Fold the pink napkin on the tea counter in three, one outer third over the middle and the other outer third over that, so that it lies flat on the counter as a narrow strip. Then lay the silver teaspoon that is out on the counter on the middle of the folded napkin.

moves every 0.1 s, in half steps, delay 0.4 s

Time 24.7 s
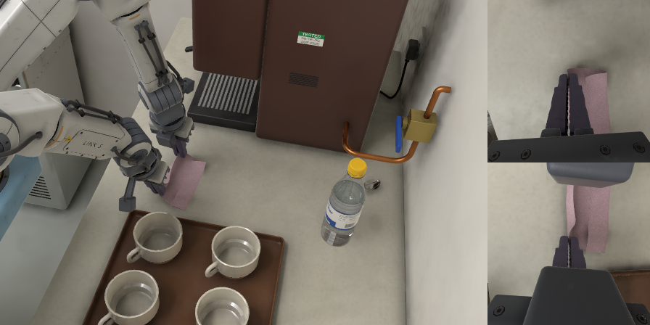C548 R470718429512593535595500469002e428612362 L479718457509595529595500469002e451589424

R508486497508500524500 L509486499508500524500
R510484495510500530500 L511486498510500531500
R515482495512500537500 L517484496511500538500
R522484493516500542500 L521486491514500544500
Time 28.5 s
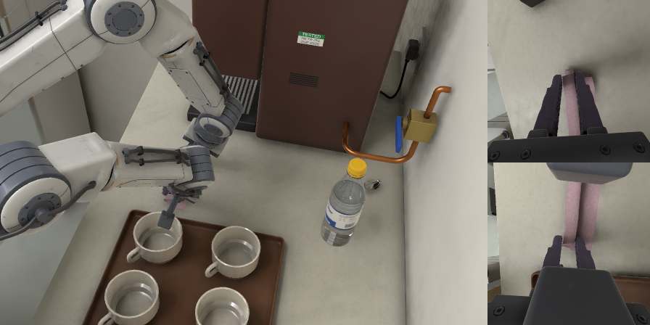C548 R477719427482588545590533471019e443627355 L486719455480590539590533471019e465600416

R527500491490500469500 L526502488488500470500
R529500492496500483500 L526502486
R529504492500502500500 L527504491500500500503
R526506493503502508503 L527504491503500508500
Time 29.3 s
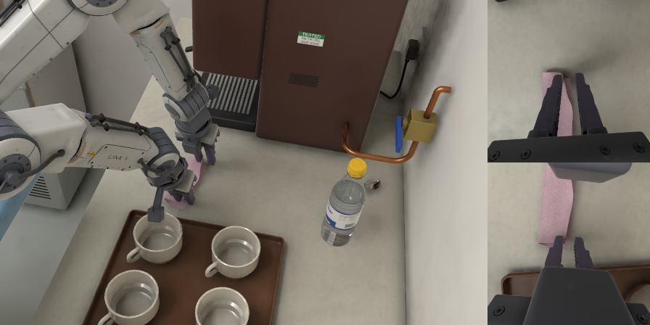C548 R485719424515593535595497469016e435616359 L494719452513595529595497469019e457592420

hold
L498500499
hold
hold
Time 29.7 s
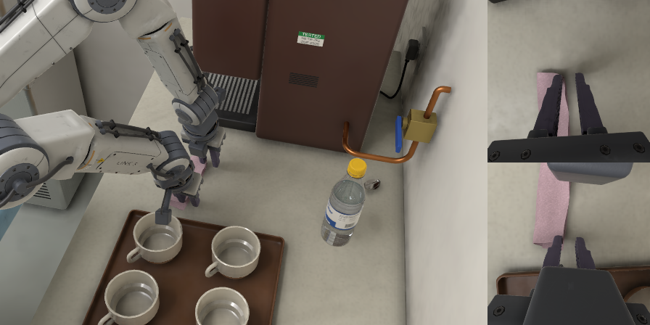C548 R486719424511593536595500469019e437619358 L496719452510595529595500469019e459594419

hold
R502500507
R503500516 L500500500
R503506516 L500506500
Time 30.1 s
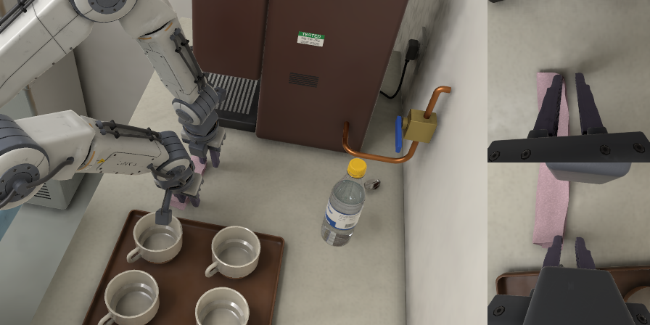C548 R486720424511593536595500469019e437619358 L496719452510595529595500469019e459594419

R501512509 L500512500
R501514503 L500516500
R500514500 L500514500
R500510500 L500510500
L500504500
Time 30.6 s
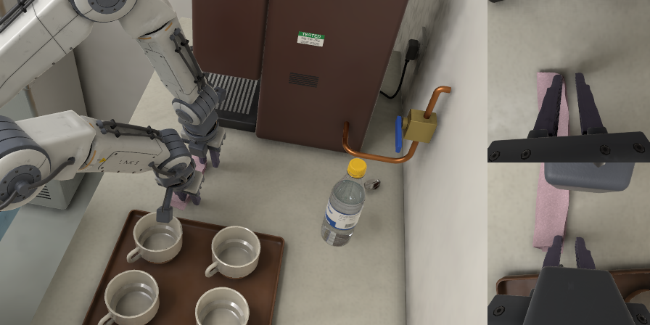C548 R487720425511593536595500469019e437620358 L496720452510595529595500469019e459594419

R500494500 L500494500
R500482500500500500503 L500482500500500500503
R503464499 L503464499
R507452498500500500506 L508452497500500500506
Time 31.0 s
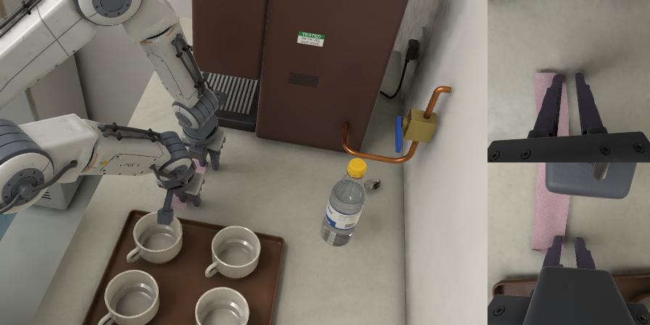C548 R487722426511593536595500469019e437622359 L496722452510595529595500469019e460595420

R510444497 L510444495
R510446497 L510446495
R507462498 L505462498
R503478499 L503480499
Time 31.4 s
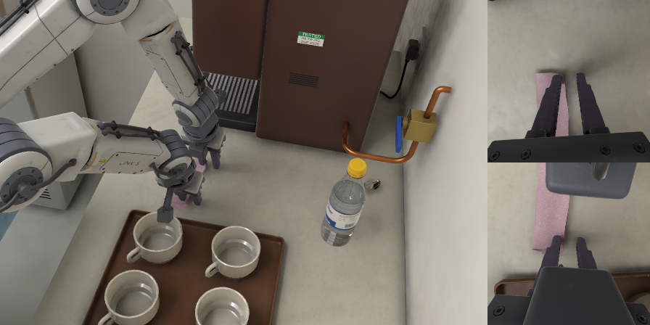C548 R487720426511593536595500469022e437621358 L496720452510595529595500469022e459594419

hold
L500498500
hold
hold
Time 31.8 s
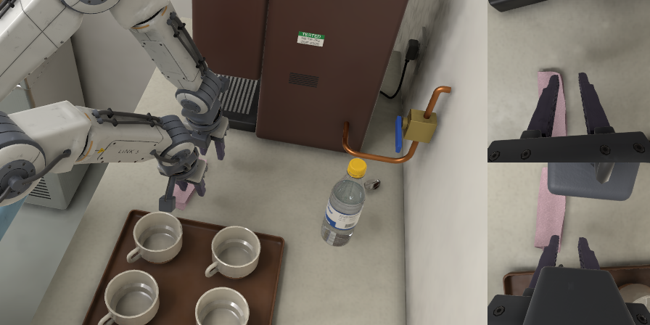C548 R488711425511593536595500469028e436616357 L497711451510595529595500469028e455588417

R484472481495510502500 L511492498495486496500
R465444461491520507500 L524484494489472494500
R449424438488526508500 L533476491485460490500
R442428422488530510500 L537476486483456489500
R440440411485530511500 L540480485483456489500
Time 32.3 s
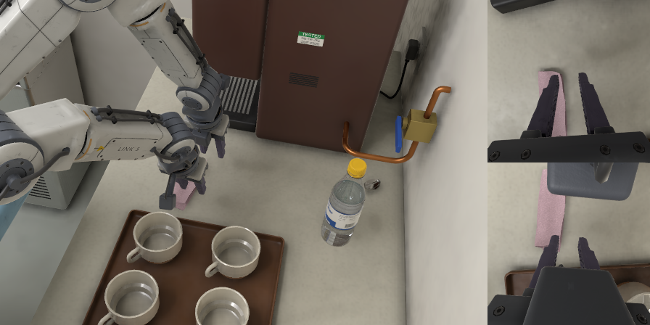C548 R488711425511593536595500469028e436616357 L497711451510595529595500469028e455588416

R437448406485530511500 L542482484483456489500
R437456399485530511500 L542486484483456489500
R438462398485530511500 L544486485483456489500
R438466393485530511500 L544488485483456487500
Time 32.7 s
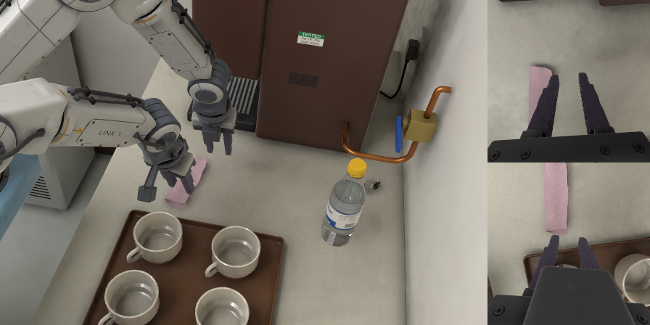C548 R482701417512595530591502458028e431602353 L502708450509597524599494487028e455588416

R438472393484530513500 L546490485483456487500
R438474391485530511500 L544494485482456487500
R439478389485530511500 L546496485481456488500
R439480389485530511500 L546498485483456489500
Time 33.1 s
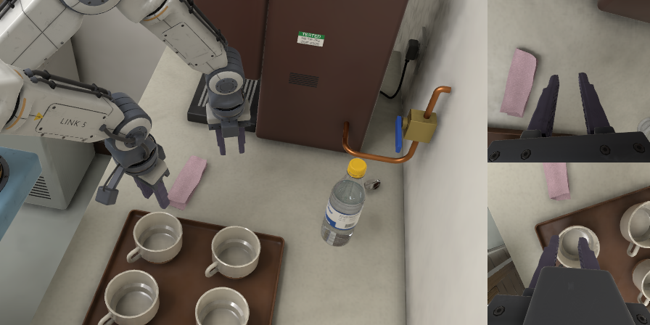C548 R472693402510597521582503443028e424588345 L508705447510598517598488513028e456589416

R439484389485530511500 L546498485483454489500
R439486389485530511500 L546500485483454489500
R443486395485528511500 L546500485483454487500
R458490424488520508500 L546502485483456487500
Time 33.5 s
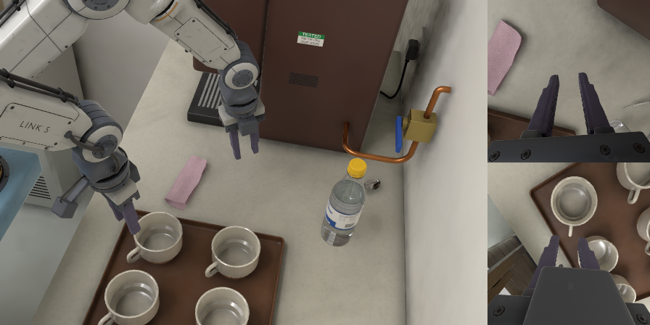C548 R462689384507599512571503430028e418579337 L516704445513599510591484538028e458591417

R478494457 L547502483483456487500
L548504486481456488500
R497500497499502502500 L548504486481456488500
L547506488483456489500
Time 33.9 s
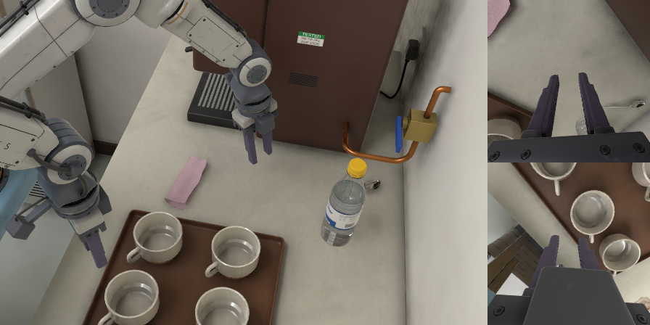C548 R452686367502600503558501418028e411572328 L523704443517598505577484562028e460595418

L547506488483456487500
R500500500 L547508488483456487500
L547508488483456487500
L547510490483456489500
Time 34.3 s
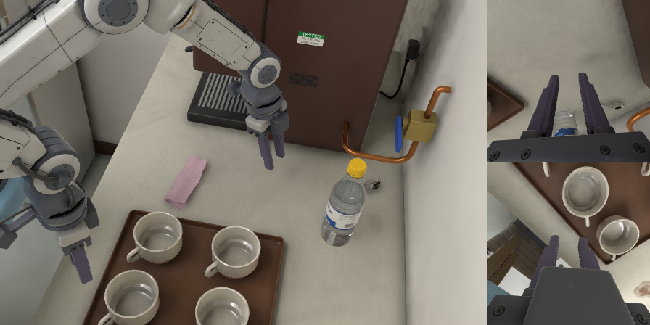C548 R449685361500600500554500416028e410571326 L531704440523597500558486580028e462598418

L547510490483456489500
L546510492483456489500
L547512490483454487500
L546512492483454487500
